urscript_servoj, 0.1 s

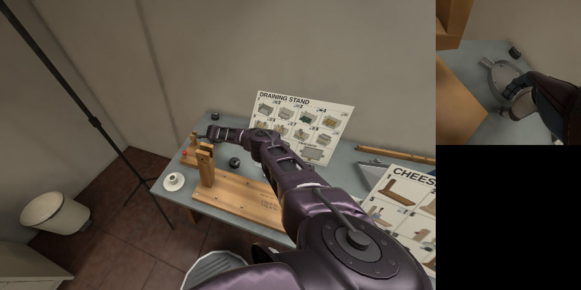R joints 66 28 -94 51 -143 51 -97, 656 -255 15, 6 -4 -100, 84 -54 7, 22, tips 13 22 104, 20 57 105, 5 57 105, -8 33 56, -18 32 50. Torso joints 755. Base. Head -24 48. Camera 123 -34 624, 61 -27 -74, -41 -91 0
servoj([1.1559, 0.4849, -1.6325, 0.8852, -2.5037, 0.8910, -1.6878])
rq_move(185)
set_thumb([0.013, 0.022, 0.104])
set_index([0.020, 0.057, 0.105])
set_middle([0.005, 0.057, 0.105])
set_ring([-0.008, 0.033, 0.056])
set_little([-0.018, 0.032, 0.050])
set_torso([0.755])
set_base([0.000, 0.000, 0.0000])
set_head([-0.4174, 0.8364])

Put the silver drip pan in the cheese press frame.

servoj([1.1563, 0.4869, -1.6327, 0.8917, -2.5040, 0.8940, -1.6856])
rq_move(212)
set_thumb([0.013, 0.026, 0.104])
set_index([0.020, 0.053, 0.105])
set_middle([0.005, 0.052, 0.105])
set_ring([-0.009, 0.034, 0.056])
set_little([-0.017, 0.032, 0.050])
set_base([0.000, 0.000, 0.0002])
